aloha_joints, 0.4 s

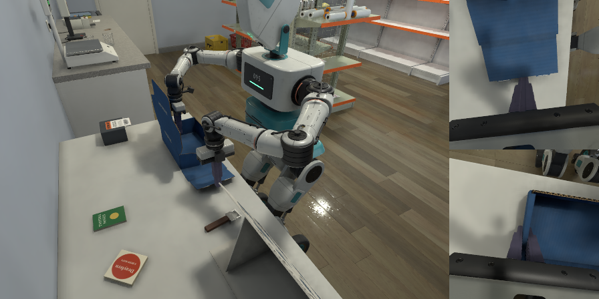R joints 84 60 -90 115 -96 86 -125, 409 -270 811, 1 -1 -100, 1 100 -1, 9. L joints 87 40 -93 111 85 -90 161, 415 169 814, 0 7 -100, -100 0 0, 0. Torso joints 284. Base. Camera 748 871 1522, -38 -72 -58, -88 47 -1
[1.517, 0.697, -1.628, 1.931, 1.479, -1.573, 2.807, 0.00, 1.465, 1.056, -1.577, 2.004, -1.667, 1.505, -2.180, 0.07, 0.284, 0.000, 0.000, 0.000]

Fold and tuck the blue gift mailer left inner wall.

[1.533, 0.706, -1.589, 1.937, 1.525, -1.571, 2.799, 0.00, 1.446, 1.048, -1.590, 1.995, -1.675, 1.483, -2.186, 0.00, 0.283, 0.000, 0.000, 0.000]
